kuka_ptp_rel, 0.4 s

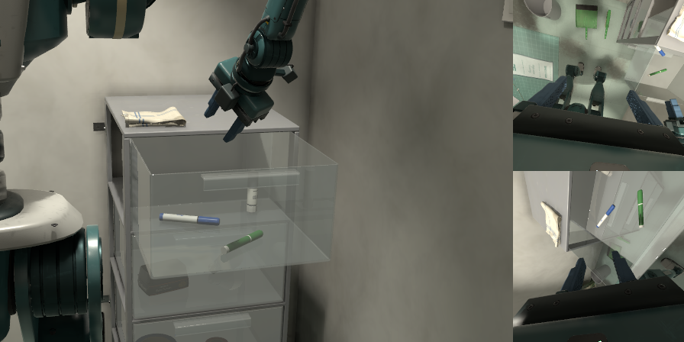R joints 26 127 -87 135 -101 -14 71, 252 -425 278, 65 19 -74, -60 -47 -65, 49. L joints 116 5 -93 96 -64 87 -90, 347 -65 467, 0 0 -100, 0 -100 0, 110. Torso joints 434. Camera -919 -105 564, 91 -30 -29, -31 -95 4

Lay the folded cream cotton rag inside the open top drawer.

R: PTP_REL {A1 5.28, A2 -10.05, A3 21.49, A4 -5.90, A5 8.45, A6 31.82, A7 -8.27}
L: PTP_REL {A1 -0.06, A2 0.03, A3 -0.05, A4 0.05, A5 -0.06, A6 -0.07, A7 0.00}
